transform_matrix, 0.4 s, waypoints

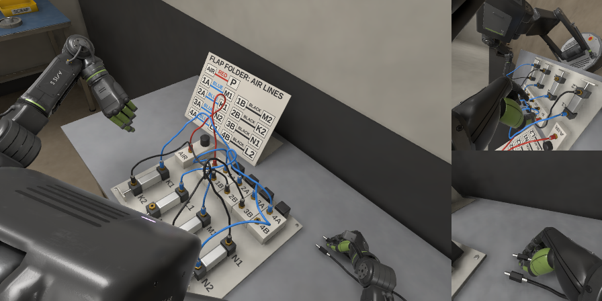R 470 -434 5, 35 47 -81, 80 -59 0, 3, tips 15 32 125, 16 57 126, 7 44 74, -10 40 66, -22 39 60. L 568 220 279, 25 -39 -88, 84 54 0, 17, tips 15 -24 125, 15 -70 125, 7 -44 74, -10 -40 66, -21 -39 59. Base. Camera -16 -129 826, 70 8 -71, 17 -98 6
right matrix: 0.481 0.804 0.349 0.470 0.652 -0.595 0.470 -0.434 0.585 0.002 -0.811 0.005; gripper: 0.003; thumb: 0.015 0.032 0.125; index: 0.016 0.057 0.126; middle: 0.007 0.044 0.074; ring: -0.010 0.040 0.066; little: -0.022 0.039 0.060
left matrix: -0.479 0.840 0.254 0.568 0.743 0.543 -0.392 0.220 -0.467 0.001 -0.884 0.279; gripper: 0.017; thumb: 0.015 -0.024 0.125; index: 0.015 -0.070 0.125; middle: 0.007 -0.044 0.074; ring: -0.010 -0.040 0.066; little: -0.021 -0.039 0.059
base: 0.000 0.000 0.000

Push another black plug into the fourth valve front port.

right matrix: 0.481 0.804 0.349 0.470 0.653 -0.595 0.470 -0.434 0.585 0.002 -0.811 0.009; gripper: 0.000; thumb: 0.016 0.047 0.119; index: 0.018 0.043 0.120; middle: 0.007 0.044 0.068; ring: -0.010 0.040 0.061; little: -0.020 0.039 0.056
left matrix: -0.479 0.840 0.254 0.568 0.742 0.543 -0.393 0.219 -0.468 0.000 -0.884 0.279
